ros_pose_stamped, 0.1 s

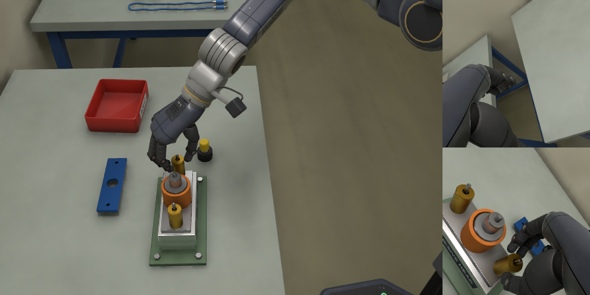R 523 -245 118, -1 -1 -100, 96 29 -1, 26, tips 15 26 124, 23 67 125, 6 68 125, -10 41 65, -22 39 59. L 413 302 276, 0 0 -100, -100 0 0, 96, tips 15 12 123, 21 -106 124, 4 -106 125, -13 -107 122, -28 -104 102. Base. Camera 540 358 760, -12 -69 -71, -98 18 -1
right_pose: {position: {x: 0.5235, y: -0.2454, z: 0.1175}, orientation: {x: -0.597, y: -0.802, z: 0.006, w: 0.004}}
right_gripper: {position: 0.0265}
right_thumb: {thumb_x: 0.0149, thumb_y: 0.0259, thumb_z: 0.1240}
right_index: {index_x: 0.0234, index_y: 0.0672, index_z: 0.1253}
right_middle: {middle_x: 0.0063, middle_y: 0.0675, middle_z: 0.1250}
right_ring: {ring_x: -0.0100, ring_y: 0.0406, ring_z: 0.0647}
right_little: {little_x: -0.0216, little_y: 0.0395, little_z: 0.0589}
left_pose: {position: {x: 0.4130, y: 0.3022, z: 0.2759}, orientation: {x: 0.707, y: -0.707, z: 0.000, w: 0.000}}
left_gripper: {position: 0.0960}
left_thumb: {thumb_x: 0.0150, thumb_y: 0.0120, thumb_z: 0.1231}
left_index: {index_x: 0.0211, index_y: -0.1057, index_z: 0.1242}
left_middle: {middle_x: 0.0040, middle_y: -0.1062, middle_z: 0.1253}
left_ring: {ring_x: -0.0125, ring_y: -0.1069, ring_z: 0.1215}
left_little: {little_x: -0.0282, little_y: -0.1044, little_z: 0.1022}
base: {forward: 0.0000, left: 0.0000, turn_left: 0.000}

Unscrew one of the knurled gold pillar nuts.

right_pose: {position: {x: 0.5241, y: -0.2456, z: 0.1177}, orientation: {x: -0.705, y: -0.710, z: 0.004, w: 0.002}}
right_gripper: {position: 0.0264}
right_thumb: {thumb_x: 0.0153, thumb_y: 0.0254, thumb_z: 0.1239}
right_index: {index_x: 0.0234, index_y: 0.0673, index_z: 0.1253}
right_middle: {middle_x: 0.0064, middle_y: 0.0676, middle_z: 0.1250}
right_ring: {ring_x: -0.0100, ring_y: 0.0407, ring_z: 0.0655}
right_little: {little_x: -0.0206, little_y: 0.0395, little_z: 0.0597}
left_pose: {position: {x: 0.4130, y: 0.3021, z: 0.2762}, orientation: {x: 0.707, y: -0.707, z: 0.001, w: -0.001}}
base: {forward: 0.0002, left: 0.0000, turn_left: 0.000}
